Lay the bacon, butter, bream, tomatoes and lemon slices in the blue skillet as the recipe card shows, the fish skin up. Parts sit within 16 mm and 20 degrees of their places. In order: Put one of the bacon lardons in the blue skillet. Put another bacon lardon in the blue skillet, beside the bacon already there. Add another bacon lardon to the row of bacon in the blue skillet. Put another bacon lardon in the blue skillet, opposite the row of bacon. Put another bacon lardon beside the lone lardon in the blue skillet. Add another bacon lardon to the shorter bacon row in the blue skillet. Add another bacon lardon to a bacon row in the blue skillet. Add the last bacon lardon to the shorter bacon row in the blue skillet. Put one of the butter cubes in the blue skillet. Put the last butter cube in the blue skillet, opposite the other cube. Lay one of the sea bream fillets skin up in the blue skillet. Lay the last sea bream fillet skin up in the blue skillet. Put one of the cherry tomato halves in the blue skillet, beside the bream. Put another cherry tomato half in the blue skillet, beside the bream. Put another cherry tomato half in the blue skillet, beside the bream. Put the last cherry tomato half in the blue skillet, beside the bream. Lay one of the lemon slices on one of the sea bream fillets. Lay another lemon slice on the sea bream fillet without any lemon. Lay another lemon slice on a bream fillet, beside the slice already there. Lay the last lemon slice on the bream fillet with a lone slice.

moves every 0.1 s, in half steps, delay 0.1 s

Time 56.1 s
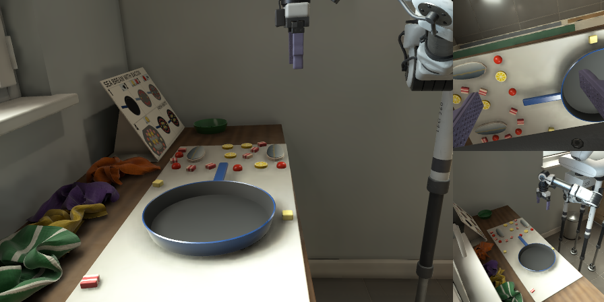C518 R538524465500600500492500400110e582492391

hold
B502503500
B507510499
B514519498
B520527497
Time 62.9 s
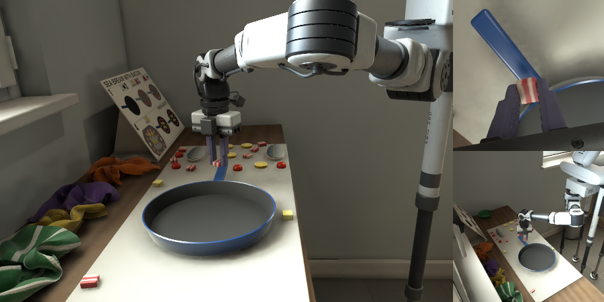C518 R492579455500600501589501455021e537504378

R526496379500476500500
R528498379498474500500
R527502377498474500500
R527504377500476498500
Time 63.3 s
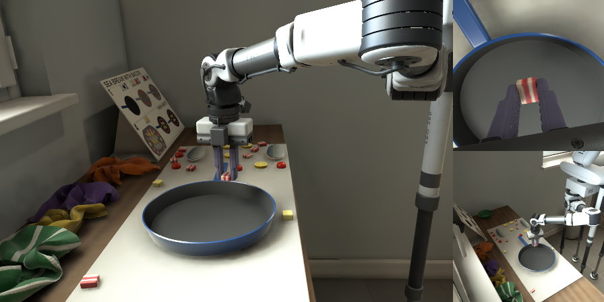C518 R497579430499600500596501472021e558503364

R528508381500478498500
R523512396500480500500
R519518416498482500500
R513520441498486498500
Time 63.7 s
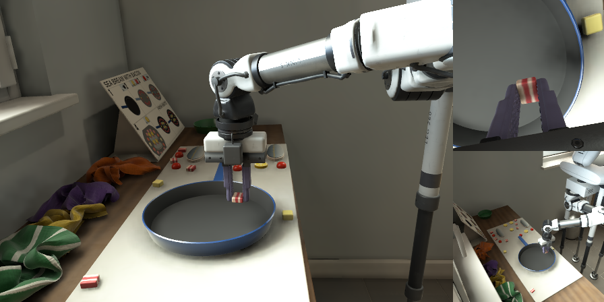C518 R502581408499600500599501486021e576504358

R509520463500490498500
R502514482
hold
R500500500
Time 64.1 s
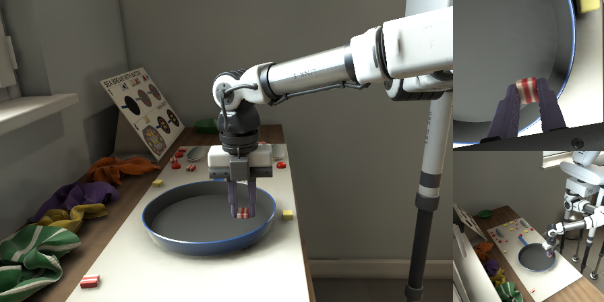C518 R503584403500600501600500491021e578506357

hold
hold
hold
R498522502
R498544502
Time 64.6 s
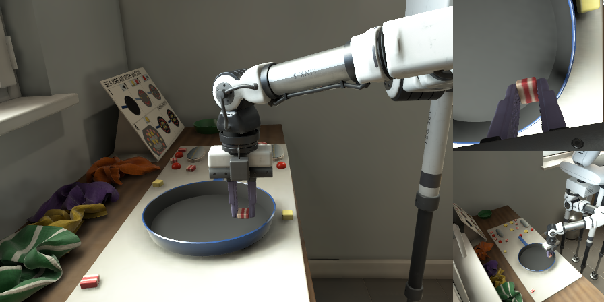C518 R503584403500600500600500491021e578506356

R498550502
R500542500
R500526500
hold
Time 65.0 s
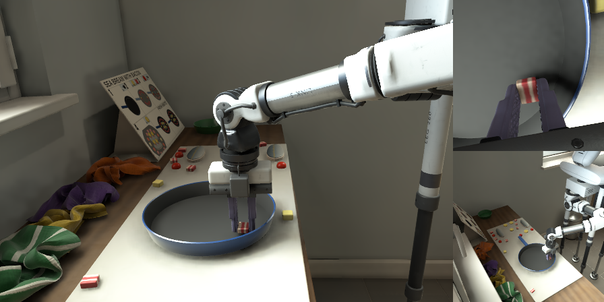C518 R503594403500600501600500491021e576510356

hold
hold
R500500500500500502506
hold
hold
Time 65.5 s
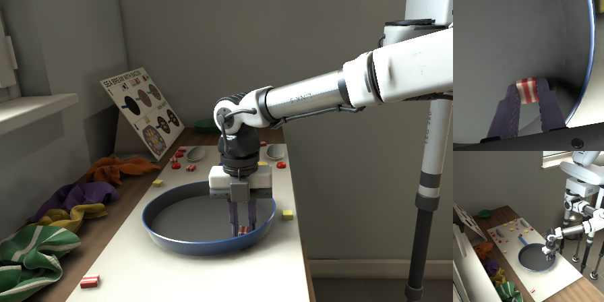C518 R503594403499600500600501491021e576511356

hold
R500490502
R501472506
R502456526498504500500
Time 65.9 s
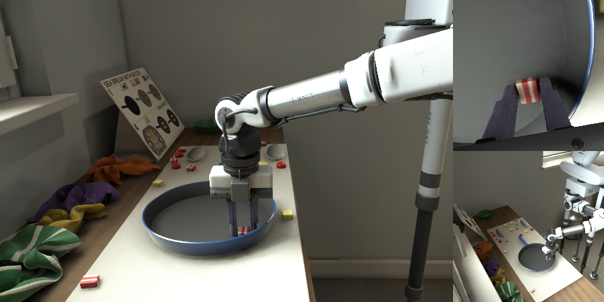C518 R503593404499600501600501491027e577509356

R503452556498510500500
R506458588500514498500
R507464608500516498500
R508470620500518500500
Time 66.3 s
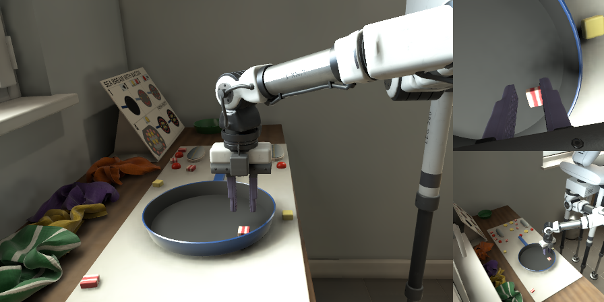C518 R504584417500600500599500484027e569504360

R509478624502520500500
R507484626502520500500
R507488626500518500500
R507490626500518500500
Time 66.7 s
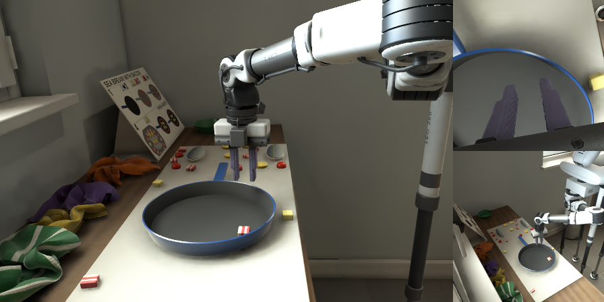C518 R506579442500600500595500470027e550501370

R507492626502518500500
R507494626502518500500
R509496628500518500500
R509500628500520500500
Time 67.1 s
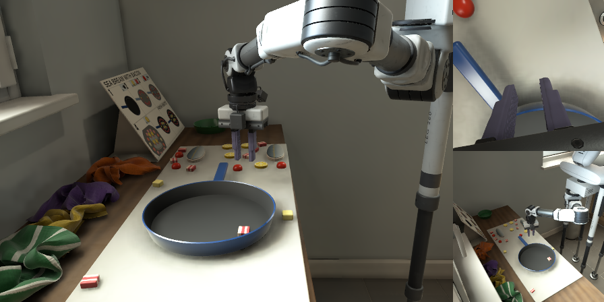C518 R507578468500600500591500458027e531500387

R509502628502520500500
R509506626502518500500
R509510626502518500500
R506514616500516500500
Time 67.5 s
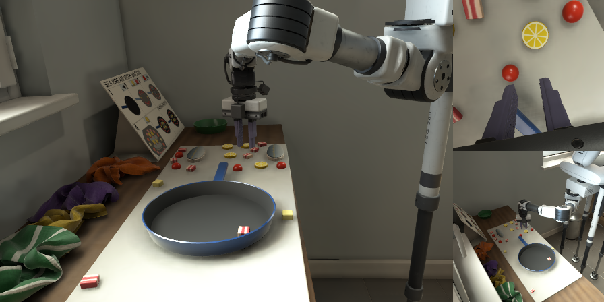C518 R509579495500600500584500446027e516502410

R505516600500514502500
R505518576502512502500
R504520550502510500500
R502516528
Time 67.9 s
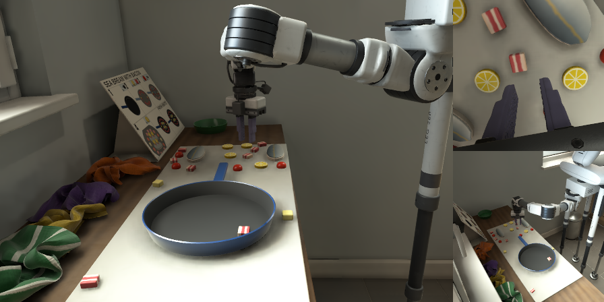C518 R510582514500600500578500438027e510506426

hold
hold
hold
hold
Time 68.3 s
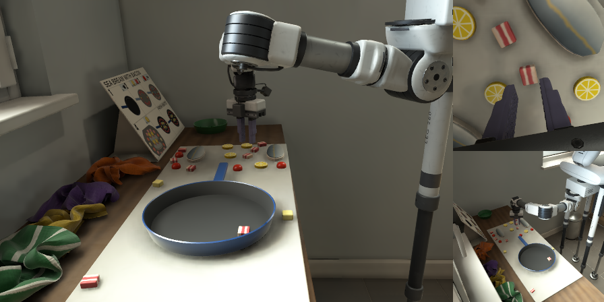C518 R511584516500600500578500437027e510506428

R498516498500502500510
R498532498
R498544498
R498546500
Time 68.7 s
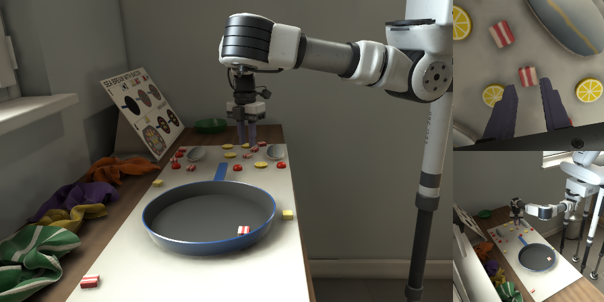C518 R510588516500600500577500436027e509509428

R500540500
R500528500
R500516500
hold
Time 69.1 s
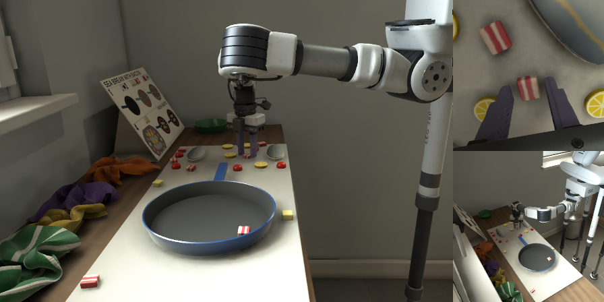C518 R510595516500600500577500436037e508512429

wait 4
R500500500500500500482
hold
hold
hold
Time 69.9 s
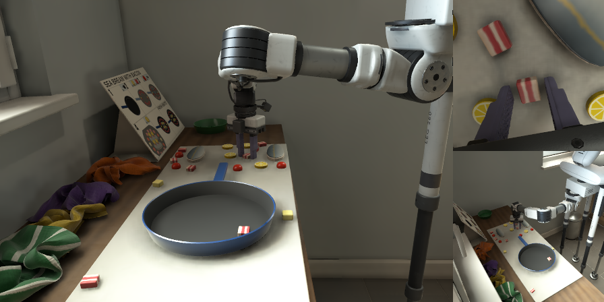C518 R510596516500600500577500436027e508512429

hold
hold
R500488496
R499468492
R500452472500496502500
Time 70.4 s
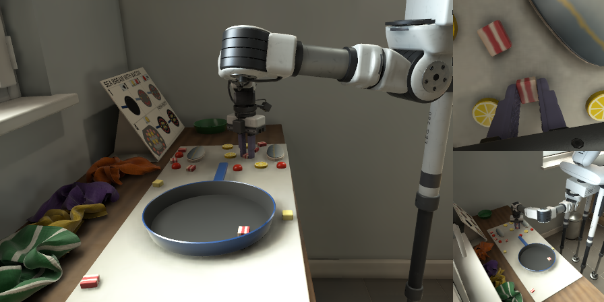C518 R510594515500600500577500436021e509511428

R501448442500490500500
R498454410500484500500
R496464388500480500500
R497472376500480500500
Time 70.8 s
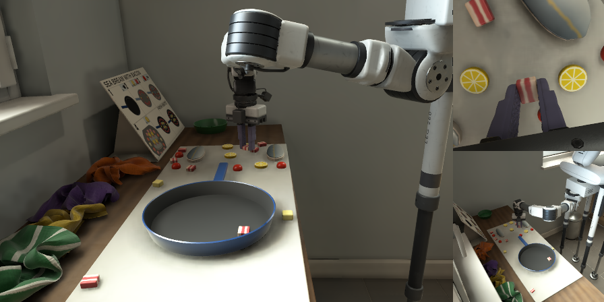C518 R510584502499600501582501443021e515504411

R497478370500478500500
R496484368498478498500
R496488368498480498500
R498492368498480498500
